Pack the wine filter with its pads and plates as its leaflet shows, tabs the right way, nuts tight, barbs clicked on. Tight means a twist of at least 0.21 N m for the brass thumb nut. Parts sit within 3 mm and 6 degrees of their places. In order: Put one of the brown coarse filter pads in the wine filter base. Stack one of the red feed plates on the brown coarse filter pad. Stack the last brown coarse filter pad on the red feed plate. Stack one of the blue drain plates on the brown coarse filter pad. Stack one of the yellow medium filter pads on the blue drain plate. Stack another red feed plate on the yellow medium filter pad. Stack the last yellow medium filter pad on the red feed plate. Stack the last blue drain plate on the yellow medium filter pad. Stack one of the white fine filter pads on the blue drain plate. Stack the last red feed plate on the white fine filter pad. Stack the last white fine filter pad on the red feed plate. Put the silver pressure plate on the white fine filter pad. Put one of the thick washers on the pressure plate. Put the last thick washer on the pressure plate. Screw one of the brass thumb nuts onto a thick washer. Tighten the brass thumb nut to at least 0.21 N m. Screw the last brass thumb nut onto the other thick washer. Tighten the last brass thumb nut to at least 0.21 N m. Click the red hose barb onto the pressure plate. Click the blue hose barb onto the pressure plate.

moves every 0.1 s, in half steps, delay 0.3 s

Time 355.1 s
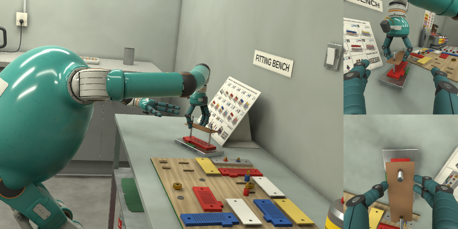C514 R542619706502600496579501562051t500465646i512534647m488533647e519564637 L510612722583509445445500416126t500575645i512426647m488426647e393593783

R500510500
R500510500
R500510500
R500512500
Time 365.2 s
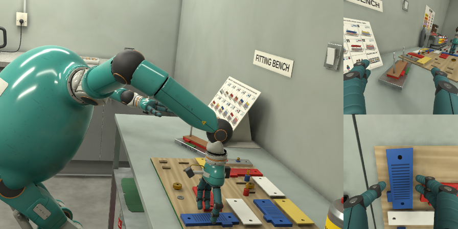C514 R540634530500600500475500597063t500459646i512539646m488539647e476539537 L510612722583509445445500416126t500575645i512426647m488426647e393593782

R500508500
R500506500
R500504500
R500502500
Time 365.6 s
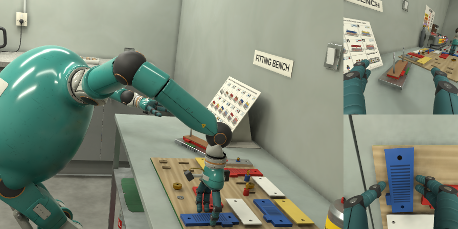C514 R540637530500600500475500597063t500459646i512539646m488539647e477540538 L510612722583509445445500416126t500575645i512426647m488426647e393593782

R500502500
R500502500
R500502500
R500502500
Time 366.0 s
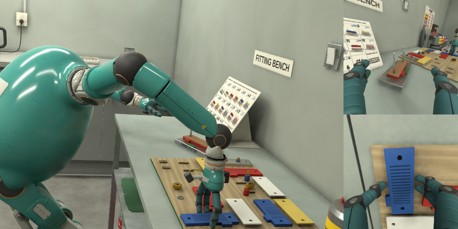C514 R541637530500600500475500597063t500459646i512539646m488539647e477540538 L510612722583509445445500416126t500575645i512426647m488426647e393593782

R500504500
hold
R500500500
Rm500501500
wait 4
Rt500505500i500495500m500495500
hold
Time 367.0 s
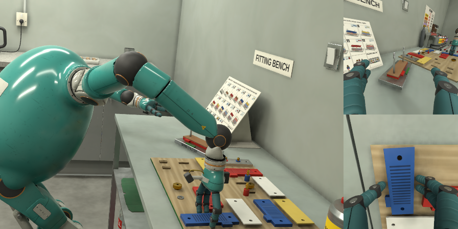C514 R540638530500600500475500597063t500459646i512539646m488540647e477540538 L510612722583509445445500416126t500575645i512426647m488426647e393593782

Rt500505500i500495500m500495500
Rt500505500i500495500m500495500
Rt500505500i500495500m500495500
Rt500501500i500499500m500499500
Rt500506498i500496499m500496499
Rt500510498i500493499m500493499
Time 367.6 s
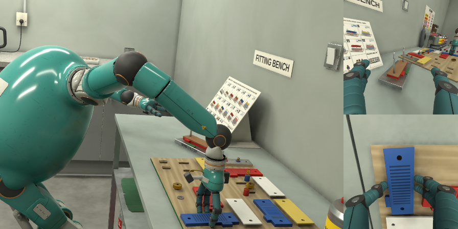C514 R540638530500600500475500597053t500464646i512535647m488535647e477540538 L510612722583509445445500416126t500575645i512426647m488426647e393593782

Rt500512498i500491499m500491499
Rt500511498
Rt500512498i500490499m500490499
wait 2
R501498498
R500496500
R500490500
R500486500
R500476500
R499466502
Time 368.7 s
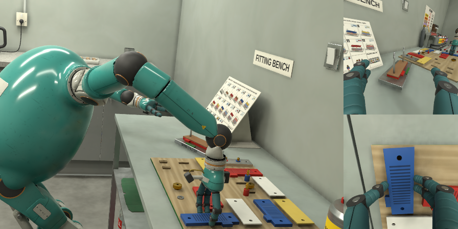C514 R541637530500600500475500597051t500466646i512534647m488534647e477540538 L510612722583509445445500416126t500575645i512426647m488426647e393593782

R500454506
R501446515
R502452533502506501500
R502462550502512501500
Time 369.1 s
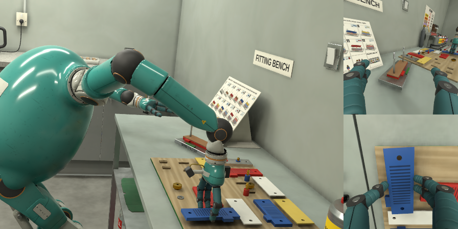C514 R540632530500600500475500597051t500466646i512534647m488534647e475538537 L510612722583509445445500416126t500575645i512426647m488426647e393593782

R503472565499514502500
R502478572499514502500
R502480574500516500500
R500478571500516500500
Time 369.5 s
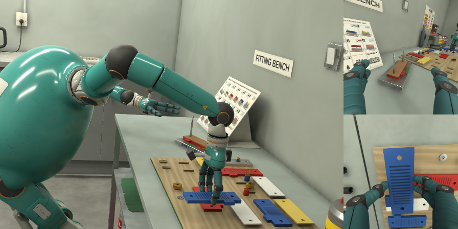C514 R541622537500600501479499598051t500466646i512534647m488534647e471536537 L510612722583509445445500416126t500575645i512426647m488426647e393593782

R500476571502514501500
R502478572502514501500
R503478574500514500500
R503478576500514500500
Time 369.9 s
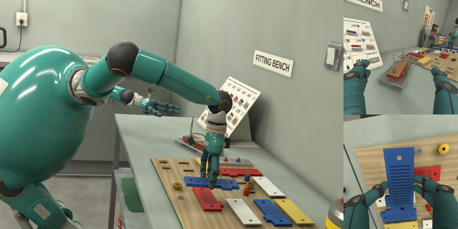C514 R541617552500600500491500600051t500466646i512534647m488534647e472534538 L510612722583509445445500416126t500575645i512426647m488426647e393593782

R503480574500514500500
R503480574502514501500
R502480572502514501500
R500480571500516500500
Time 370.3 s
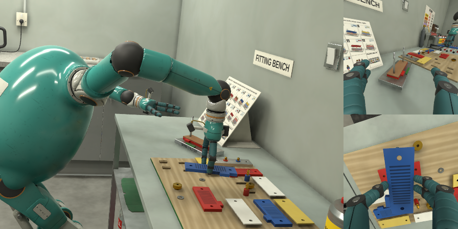C514 R541613568500600500501500600051t500466646i512534647m488534647e475534540 L510612722583509445445500416126t500575645i512426647m488426647e393593782

R502478572500516500500
R502478572500514500500
R504478572500514500500
R505478575500514500500
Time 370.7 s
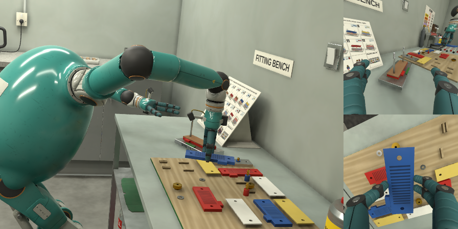C514 R542608584500600500512500599051t500466646i512534647m488534647e482537542 L510612722583509445445500416126t500575645i512426647m488426647e393593782

R505480575502514501500
R505486575502516501500
R505492577500516500500
R505496577500516500500
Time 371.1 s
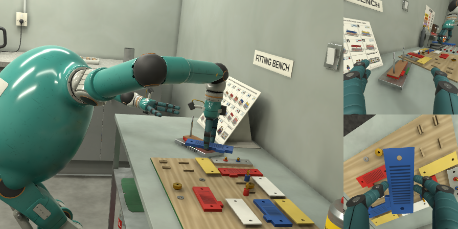C514 R543604599500600500523500597051t500466646i512534647m488534647e491542546 L510612722583509445445500416126t500575645i512426647m488426647e393593782

R505500577500516500500e550526547
R502504578500516500500
R500502577501516498500
R501500575501516498500
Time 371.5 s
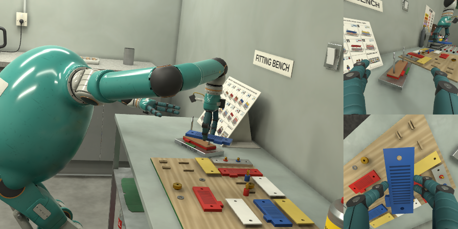C514 R544601616499600500534500594051t500466646i512534647m488534647e503549554 L510612722583509445445500416126t500575645i512426647m488426647e393593782

R503498576500516500500
R503498576500516500500
R502500578500516500500
R502500578500516500500
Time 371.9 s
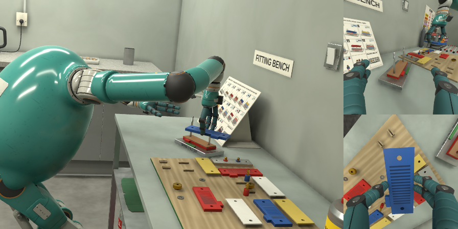C514 R544602633500600500546500589051t500466646i512534647m488534647e513554565 L510612722583509445445500416126t500575645i512426647m488426647e393593783

R500498577500516500500
R501498575503518499500e519500567
R502500574503518499500
R502500572501516498500
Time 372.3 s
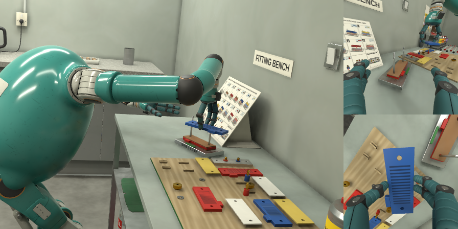C514 R544602649499600500556501583051t500466646i512534647m488534647e520558581 L510612722583509445445500416126t500575645i512426647m488426647e393593783

R502504574500516500500
R502502574500516500500
R502502574500516500500
R501500575501516498500
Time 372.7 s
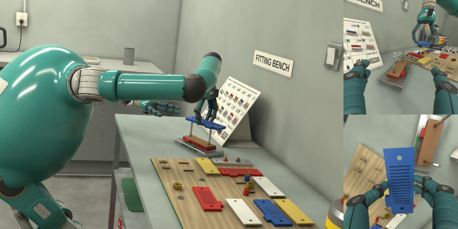C514 R545602665500600500566500575051t500466646i512534647m488534647e524559595 L510612722583509445445500416126t500575645i512426647m488426647e393593782

R502500574501516498500
R502500572500516500500
R502506567500512500500
R501512563
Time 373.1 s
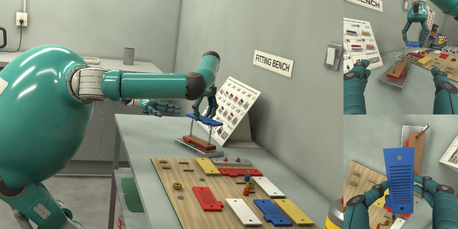C514 R545602682500600500575500566051t500466646i512534647m488534647e524560612 L510612722583509445445500416126t500575645i512426647m488426647e393593782

R503514548
R503510531
R501506515
hold
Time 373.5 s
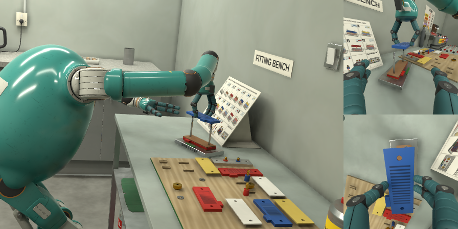C514 R545603696499600500580501560051t500466646i512534647m488534647e522560627 L510612722583509445445500416126t500575645i512426647m488426647e393593782

hold
hold
hold
R500500500501502498500
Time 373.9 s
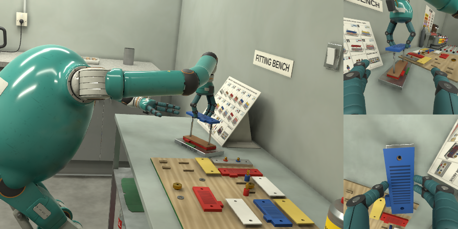C514 R546605701500600500580500560051t500466646i512534647m488534647e520561632 L510612722583509445445500416126t500575645i512426647m488426647e393593782

R501502503499502497500
R501502503497500497500
R499504504
R499504502
R500504500
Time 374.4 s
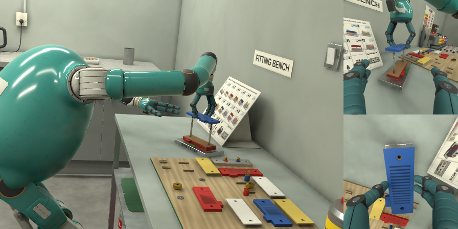C514 R546605701501600500581500559051t500466646i512534647m488534647e520561632 L510612722583509445445500416126t500575645i512426647m488426647e393593782

R500504500
R500506500
R500506500
R500506500
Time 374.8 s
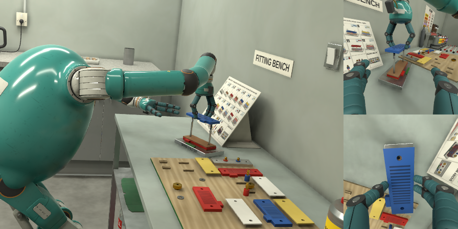C514 R546606701502600499581499559051t500466646i512534647m488534647e520561633 L510612722583509445445500416126t500575645i512426647m488426647e393593782

R500506500
R500506500
R500506500
R500510500
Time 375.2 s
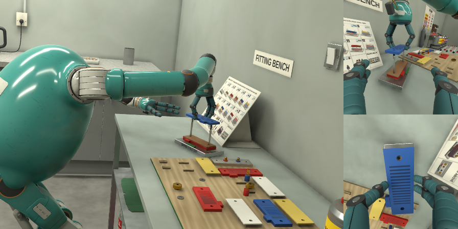C514 R546607701502600499580499559051t500466646i512534647m488534647e520562632 L510612722583509445445500416126t500575645i512426647m488426647e393593782

R500510500
R501510503
R499510502e502498501
R500512500
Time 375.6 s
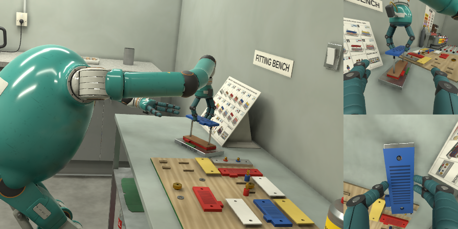C514 R546609701502600499581499559051t500466646i512534647m488534647e520563632 L510612722583509445445500416126t500575645i512426647m488426647e393593782

R500510500
R500508500
R500510500
R500510500
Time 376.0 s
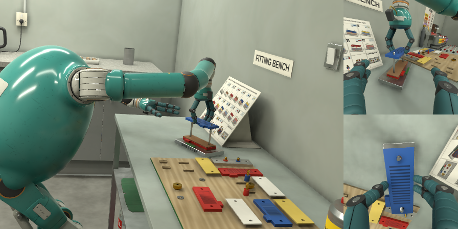C514 R546611701502600499580500559051t500465646i512534647m488534647e521563632 L510612722583509445445500416126t500575645i512426647m488426647e393594783

R500510500
R500500500 L500500500
hold
hold
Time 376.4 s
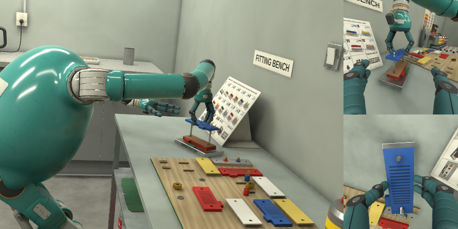C514 R546613701502600499580499559051t500465646i512534647m488534647e521564632 L510612722583509445445500416126t500575645i512426647m488426647e393593783

hold
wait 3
R500500500499500502500
R500502500
R500504500
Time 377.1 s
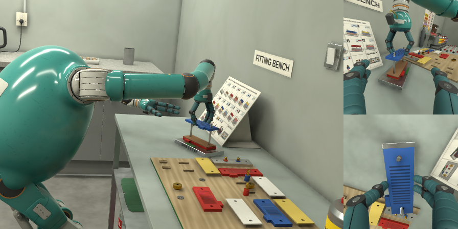C514 R546613701502600499581499559051t500465646i512534647m488534647e521564632 L510612722583509445445500416126t500575645i512426647m488426647e393593783

R500508500
R500512500
R500500500
hold
hold
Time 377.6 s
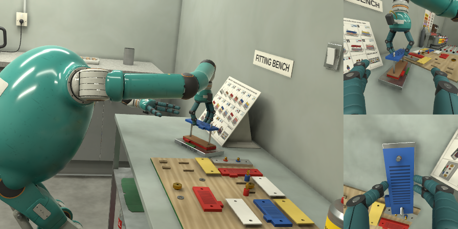C514 R546613701501600499581500559051t500466646i512534647m488534647e521564632 L510612722583509445445500416126t500575645i512426647m488426647e393593783

hold
hold
hold
hold
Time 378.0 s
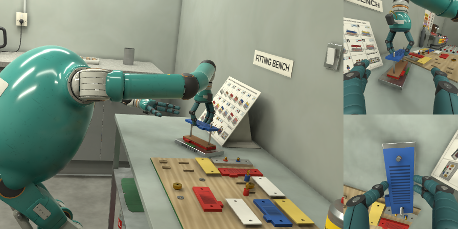C514 R546613701501600499581500559051t500465646i512534647m488534647e521565632 L510612722583509445445500416126t500575645i512426647m488426647e393593783

hold
R499498497498500499500
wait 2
R500500500
R500504500
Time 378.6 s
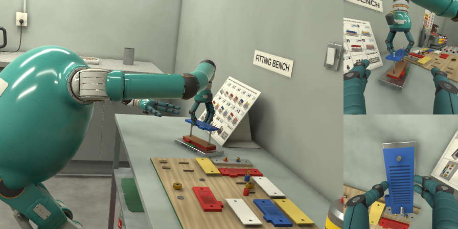C514 R545613701501600498581500559051t500465646i512534647m488534647e521564632 L510612722583509445445500416126t500575645i512426647m488426647e393593783

hold
R500504500
R500504500
R500506500
R500506500
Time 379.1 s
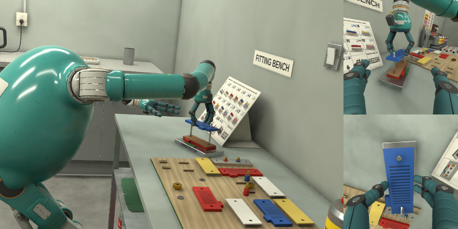C514 R546614701501600498581500559051t500465646i512534647m488534647e521565632 L510612722583509445445500416126t500575645i512426647m488426647e393593783

R500508500
R500510500
R500512500
R500512500
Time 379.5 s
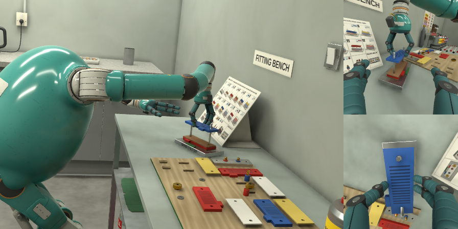C514 R546615701501600498581500559051t500465646i512534647m488534647e521565632 L510612722583509445445500416126t500575645i512426647m488426647e393593783

R499512502
R499510502
R500510500
R501510498
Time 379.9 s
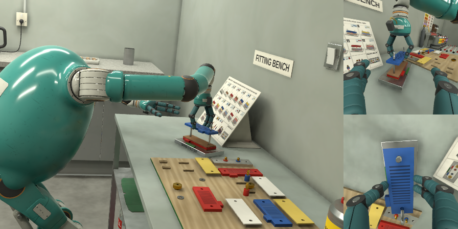C514 R546618701501600498581501559051t500465646i512534647m488534647e521567632 L510612722583509445445500416126t500575645i512426647m488426647e393593783

R501510498
R500510500
R500510500
R500510500
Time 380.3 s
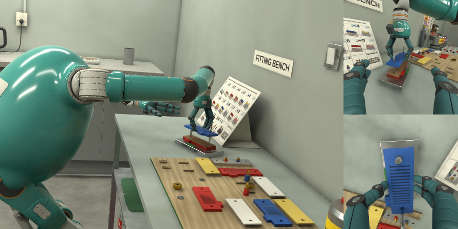C514 R546620701501600498581500559051t500465646i512534647m488534647e521568632 L510612722583509445445500416126t500575645i512426647m488426647e393593783

R500510500
R499510502
R500510500
R500510500
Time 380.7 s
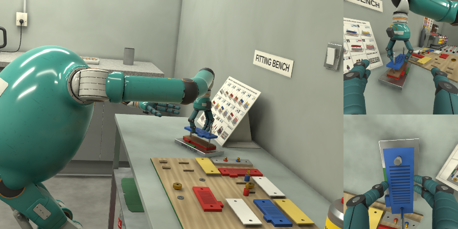C514 R546622701501600498581501559051t500465646i512534647m488534647e521569632 L510612722583509445445500416126t500575645i512426647m488426647e393593783

R501510498
R501512498
R503512499
R502512501
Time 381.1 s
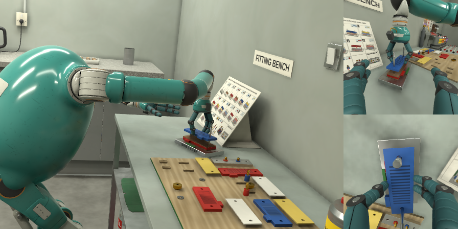C514 R545625701501600498581500559051t500465646i512534647m488534647e521570632 L510612722583509445445500416126t500575645i512426647m488426647e393593783

R500510500
R498510499
R498510499
R500508500
